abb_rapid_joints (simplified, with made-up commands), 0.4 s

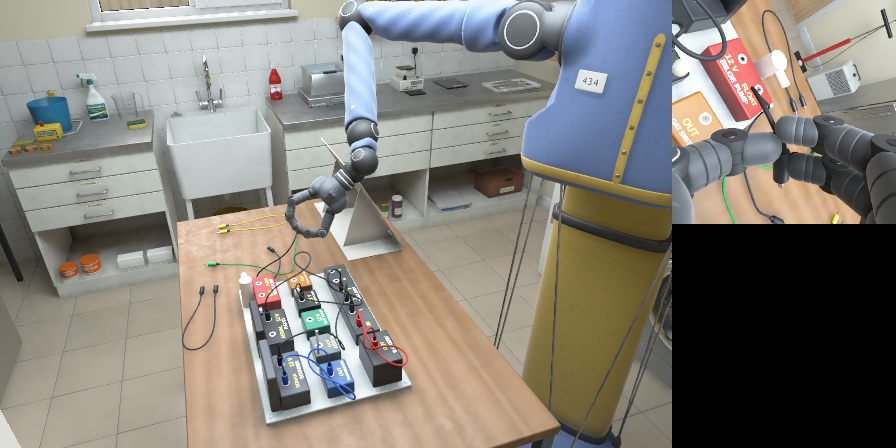R joints 11 92 -57 131 8 -60 134, 576 -604 197, 70 -36 -62, 24 -69 68, 0, tips 0 -13 159, 15 3 160, -15 12 160. Torso joints 947. Base. Camera 1307 314 871, -61 -62 -50, -70 71 -3
MoveAbsJ [11.0,92.5,-57.3,130.8,8.0,-60.1,133.9], v10, fine, tool0;
g_MoveTo 0.0;
Set_thumb [0.0,-13.5,158.8];
Set_index [15.2,2.8,159.8];
Set_middle [-15.2,12.4,160.5];
Set_torso [947.5];
Set_base [0.0,0.0,0.0];

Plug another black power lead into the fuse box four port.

MoveAbsJ [5.3,86.6,-62.9,133.5,47.9,-55.8,111.9], v150, fine, tool0;
Set_thumb [0.0,0.3,150.3];
Set_index [15.2,-6.4,153.6];
Set_middle [-15.2,-0.1,154.3];
